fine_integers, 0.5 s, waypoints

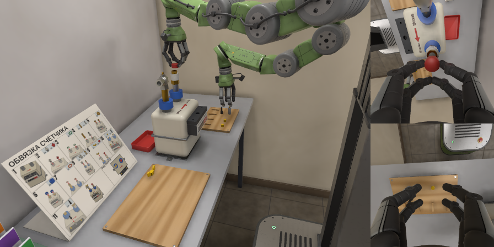R 426 -333 827, -10 -1 -100, 2 100 -2, 41, tips 18 -29 147, 18 29 146, -18 28 146, -18 -29 146. L 609 -152 1070, 0 0 -100, 99 -17 0, 24, tips 19 19 146, 18 -21 146, -18 -5 141, -18 5 141. Base. Camera 147 891 1370, 35 -81 -46, -93 -36 -7
42578,-33334,82728,-374,-30454,212,4147,1828,-2872,14666,1842,2874,14637,-1842,2837,14638,-1842,-2865,14627,60873,-15192,106981,-24023,-20234,7,2387,1873,1920,14610,1842,-2067,14628,-1842,-519,14114,-1842,513,14116,0,0,0

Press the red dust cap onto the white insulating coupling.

42530,-33270,82811,-395,-30434,214,4175,1828,-2804,14625,1842,2906,14644,-1842,2868,14644,-1842,-2896,14634,60966,-14497,106629,-23985,-20331,-84,1044,1791,-551,13502,1642,1633,12728,-1842,1212,13114,-1842,-1236,13121,-38,-46,-2
